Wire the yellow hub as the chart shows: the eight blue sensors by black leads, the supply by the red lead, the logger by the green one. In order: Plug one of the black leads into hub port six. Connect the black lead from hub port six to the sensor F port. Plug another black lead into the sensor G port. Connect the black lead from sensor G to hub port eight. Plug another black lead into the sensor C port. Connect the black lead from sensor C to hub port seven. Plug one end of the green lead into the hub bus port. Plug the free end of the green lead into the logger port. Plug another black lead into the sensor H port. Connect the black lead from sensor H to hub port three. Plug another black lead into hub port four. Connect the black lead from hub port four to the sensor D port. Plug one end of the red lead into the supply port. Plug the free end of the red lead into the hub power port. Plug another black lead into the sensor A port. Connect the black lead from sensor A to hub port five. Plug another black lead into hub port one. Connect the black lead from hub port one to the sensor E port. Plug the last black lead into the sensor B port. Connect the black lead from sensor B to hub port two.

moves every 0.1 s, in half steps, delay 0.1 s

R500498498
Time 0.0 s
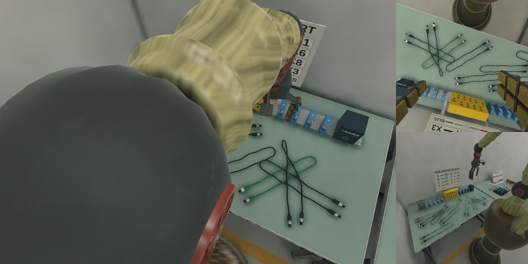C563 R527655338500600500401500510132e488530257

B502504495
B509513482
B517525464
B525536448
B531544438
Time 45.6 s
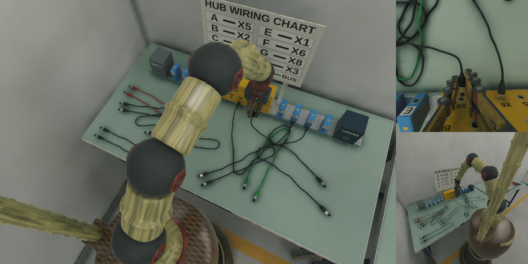C563 R537752398500600500410500543014e498605336

R501496497
hold
hold
hold
R502498499
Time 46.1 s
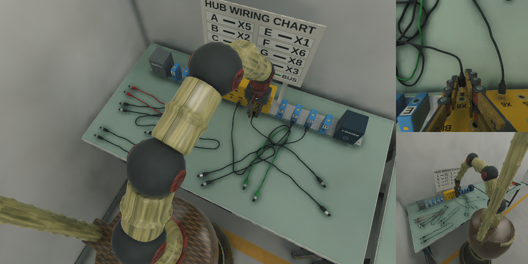C563 R538752398500600500410500543014e498605336

R505498502500498500500
R509496504
R508496507500498500500
R506496508
R505496509
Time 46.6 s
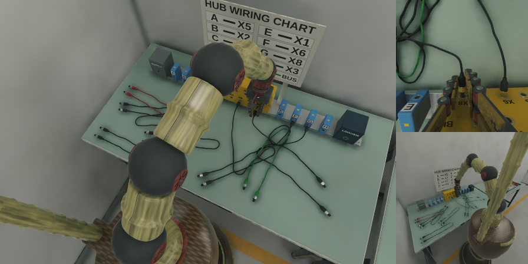C563 R539752400500600500409500542014e499606337

R503496510
R506496511
R508494511
R509494513
R508492516
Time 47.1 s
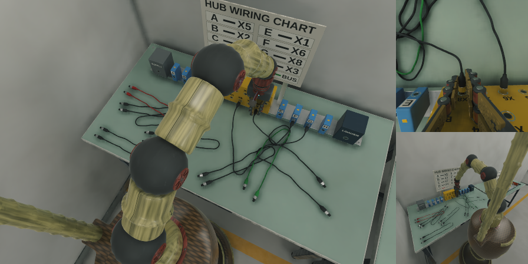C563 R540752402500600499409500542014e500608338

R510492519
R511492521
R513492520
R514492522
R499496498502500499500
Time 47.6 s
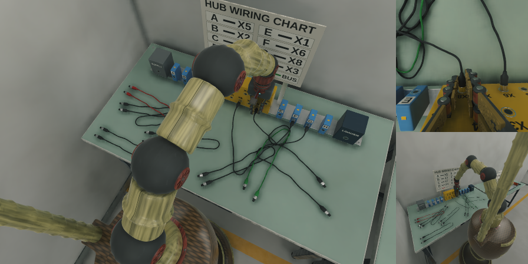C563 R540752403499600498409500542014e500610340

R501494497502500499500
R501494497502500499500
hold
hold
hold
R500490496504500498500
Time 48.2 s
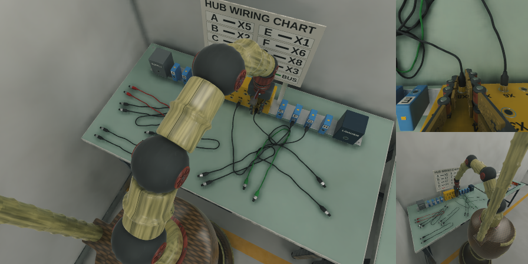C563 R540752403500600498409500542014e500609339

R499492494
hold
hold
R498496496
hold
hold
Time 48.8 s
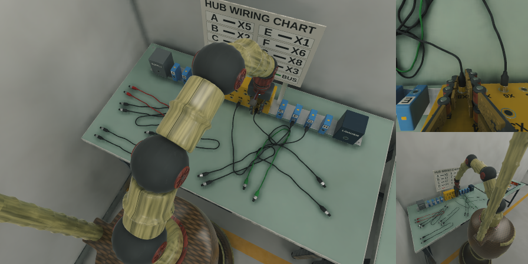C563 R540752403500600500409500541014e500608338

hold
R500496496500500500514
hold
hold
hold
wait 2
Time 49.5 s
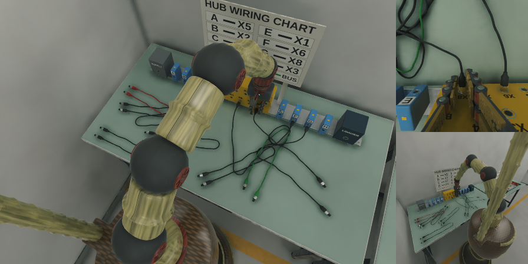C563 R540752403500600500409500541017e500608338

R499496498
hold
R498488496
R495464491
R483444489500510500500
R446440488501532502500
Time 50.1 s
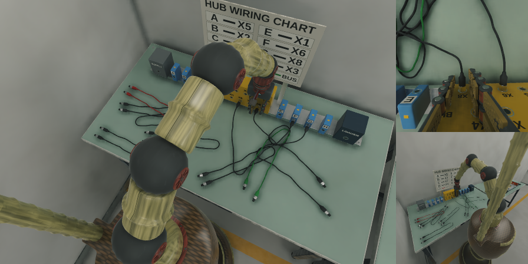C563 R540751402500600500409500542028e499606337

R410456496501554502500
R381482516500568500500
R368506534498574501500
R364518543498578501500
R368518541501578502500
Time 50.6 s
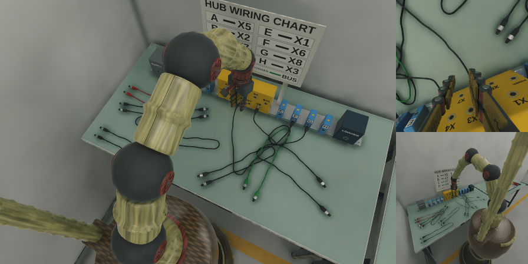C563 R517742404500600500438500578028e486597336

R369520536501576502500
R386522529501568502500
R422528519501550502500
R460528510501532502500
hold
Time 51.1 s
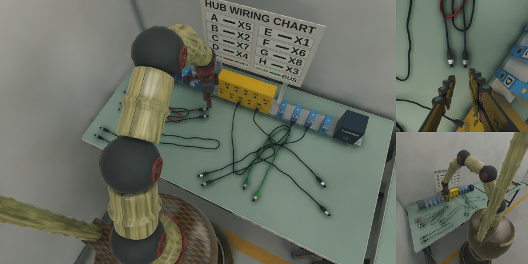C563 R487748414501600500494500600028e470600344

R500502500
hold
hold
hold
hold
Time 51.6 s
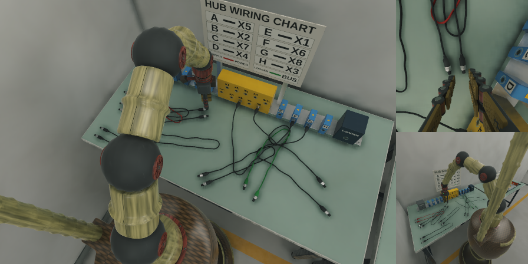C563 R485751414500600500500500600028e470602345

R501496497
hold
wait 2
R489506497501498502500
R477518499501494502500
R466538500500490500500
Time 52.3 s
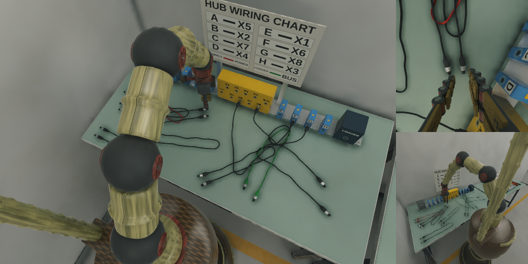C563 R485751414500600500500500600028e470602345

R467550502502490499500
R477552499
R492540498
R501518497
hold
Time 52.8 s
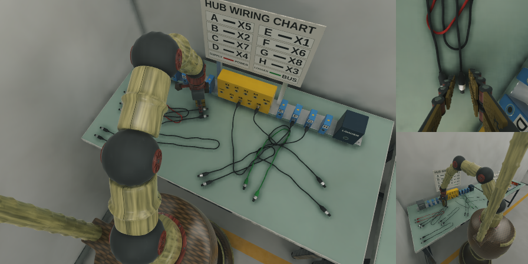C563 R478762415500600500494500600028e467609350

hold
R501496497500498500500
hold
hold
R501496497500500500480
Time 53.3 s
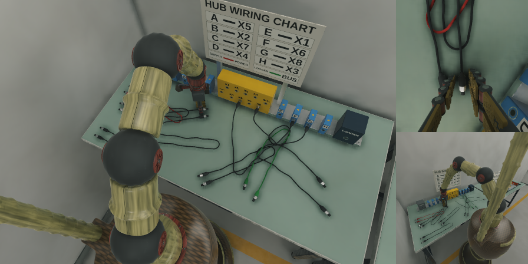C563 R478764415500600500493500600028e467610351

R501496497
hold
hold
hold
hold
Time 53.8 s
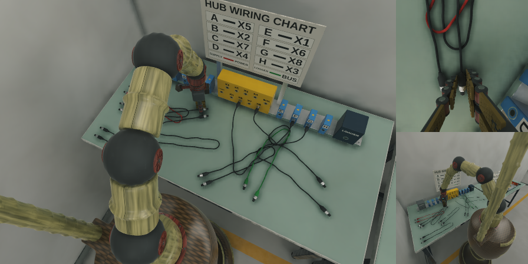C563 R478764415500600500493500600014e467610351

hold
hold
R501492497
R501476497500494500500
R499454498500484500500
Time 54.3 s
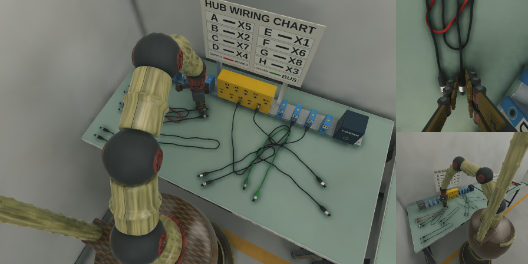C563 R478764415500600500493500600014e467610351

R492434506502456499500
R483428516502428499500
R470436534499412498500
R460450549499408498500
R458476561499408498500
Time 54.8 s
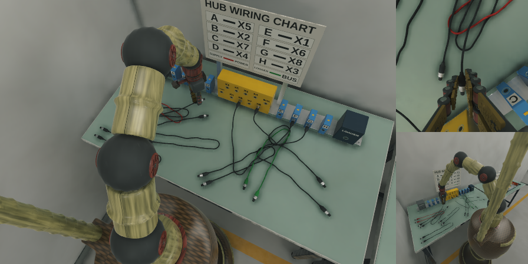C563 R475749419501600502449499586014e464602347

R463498563502416499500
R483522548502444499500
R498532530503476501500
R506522511
R505504502
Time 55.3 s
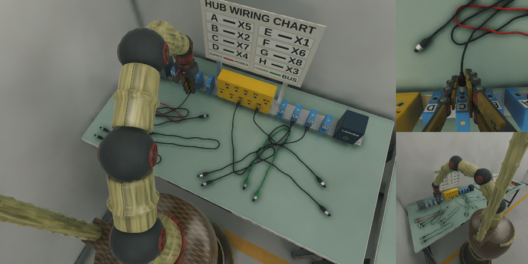C563 R467751433501600501410501544014e460609353

hold
R500496496
hold
hold
hold
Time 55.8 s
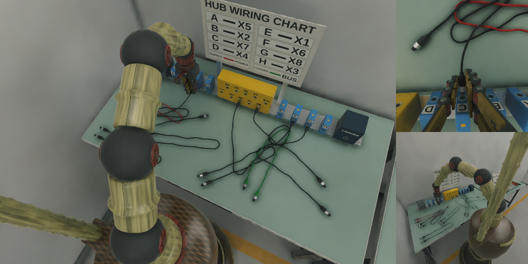C563 R468752433501600502410500544014e460610354

hold
R501496497
hold
hold
hold
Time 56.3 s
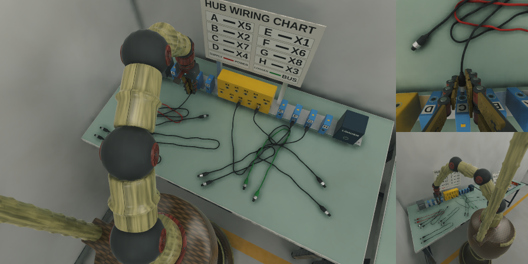C563 R468752433501600502410500544014e460610354

hold
R503496496
R504496500500498500500
R506494503500496500500
R507494505
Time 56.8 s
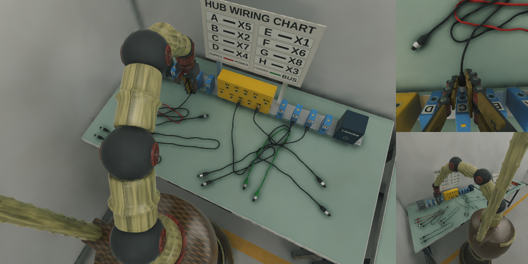C563 R468752433501600502410500544014e460610354

R506494506
R506496508
R506496508
R507494510
R508494511
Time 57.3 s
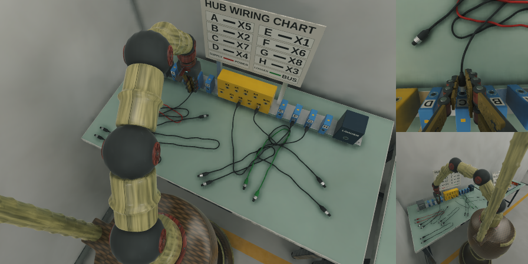C563 R470752435501600501410500543014e461612355

R508492514
R508492516504500498500
R509492518
R511492521
R510490519
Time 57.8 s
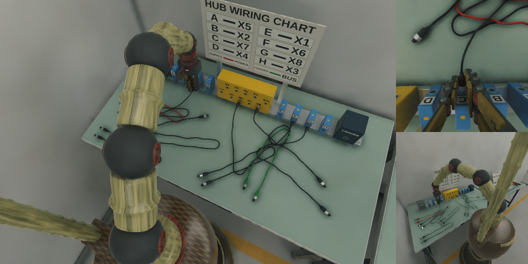C563 R470752437501600500409500542014e461614356

R501496497500500500500
R501494497504500498500
hold
hold
hold
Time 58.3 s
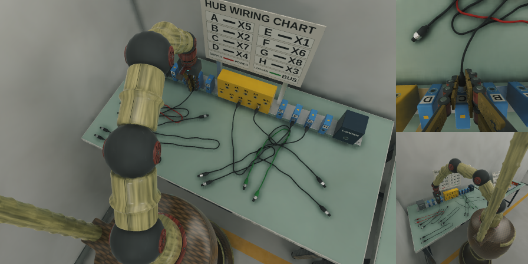C563 R470752437501600501409501542014e461613356

hold
R502492499503500501500
R500490496
R499492494
hold
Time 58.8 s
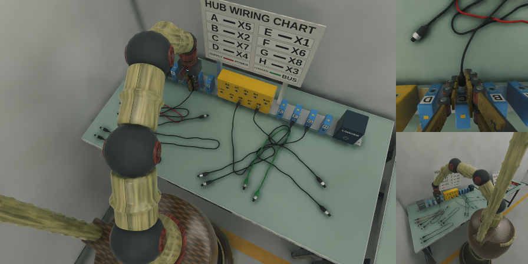C563 R470752437501600501409500542014e461613356

hold
hold
hold
hold
hold
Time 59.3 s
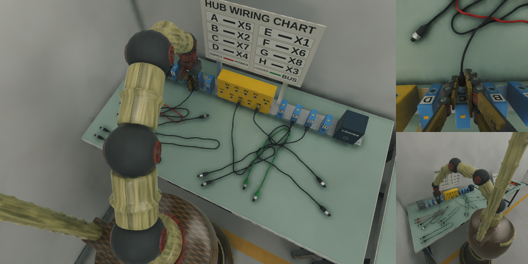C563 R470752437501600502409500543014e461612355

hold
hold
R500496496
hold
hold
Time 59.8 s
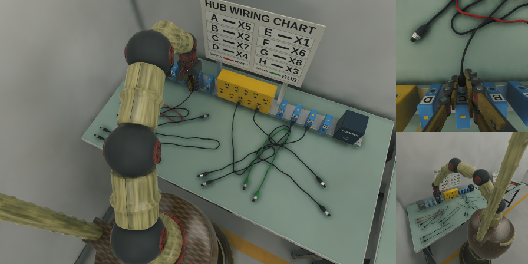C563 R470752437501600502409500543014e461612355

hold
R501496497
hold
hold
hold
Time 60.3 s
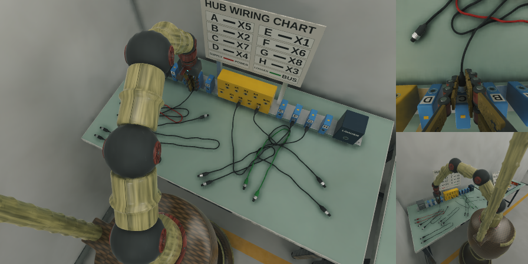C563 R470752437501600502409500542014e461613356

hold
R501496497500500500514
hold
hold
hold
